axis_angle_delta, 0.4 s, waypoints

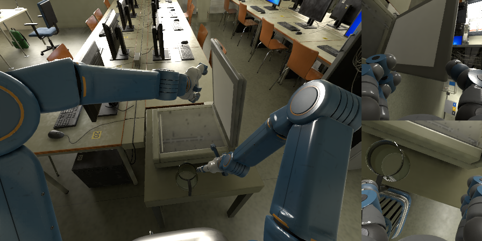R 432 -214 977, 51 10 -86, 28 -96 5, 115, tips 0 -72 116, 15 70 117, -16 71 117. L 567 -139 1339, 67 -57 -47, 26 -42 87, 64, tips 0 44 116, 15 -43 117, -15 -42 117. Camera 61 -10 1681, 69 -9 -72, -13 -99 0

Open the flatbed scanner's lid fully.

done
